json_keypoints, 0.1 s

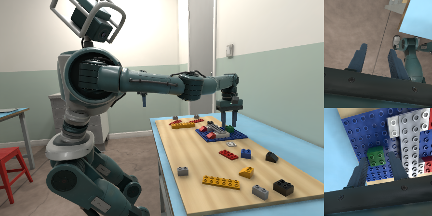R 619 -151 56, 0 0 -100, -99 15 -1, 42. L 328 398 90, 0 0 -100, -16 -99 0, 43. Base. Camera 80 -852 325, 28 94 -21, 95 -30 -5
{"right": {"points": [618.6, -151.0, 176.1, 649.8, -155.8, 56.2, 588.6, -146.8, 55.9]}, "left": {"points": [328.0, 398.0, 209.8, 322.9, 367.3, 89.7, 333.2, 429.0, 89.8]}, "base": [0.0, 0.0, 0.000]}

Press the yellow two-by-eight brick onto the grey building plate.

{"right": {"points": [606.3, -135.7, 192.1, 637.9, -136.4, 72.2, 576.0, -135.4, 71.9]}, "left": {"points": [327.8, 398.1, 209.7, 322.7, 367.3, 89.6, 333.0, 429.0, 89.7]}}
